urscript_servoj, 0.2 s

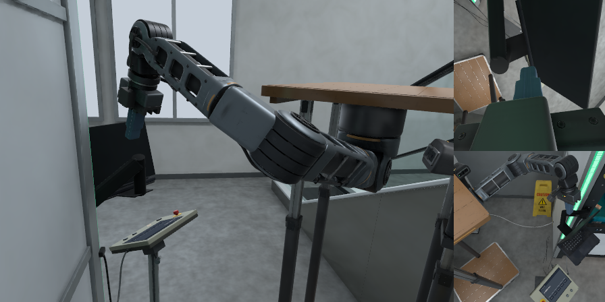R joints 4 105 63 84 78 97 85, 699 -453 1402, 0 -34 -94, 0 -94 34, 0. Torso joints 441. Camera 1123 124 1558, -79 -55 -27, -58 81 4
servoj([0.0677, 1.8292, 1.1020, 1.4747, 1.3672, 1.6981, 1.4856])
rq_move(255)
set_torso([0.441])

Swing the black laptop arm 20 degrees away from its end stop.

servoj([0.0081, 1.8181, 1.0825, 1.5337, 1.3474, 1.7063, 1.4809])
rq_move(253)
